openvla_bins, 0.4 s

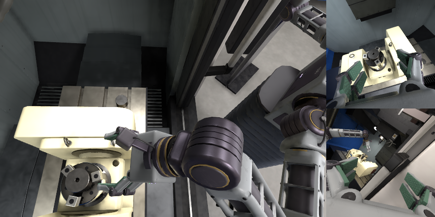R 463 -432 513, -86 46 -22, -46 -89 -7, 112. L -106 113 386, -76 23 61, 2 -93 37, 88. Camera 865, 10 -42 -90

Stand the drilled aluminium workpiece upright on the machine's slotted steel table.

128 128 128 128 128 128 255 67 155 141 131 141 72 200
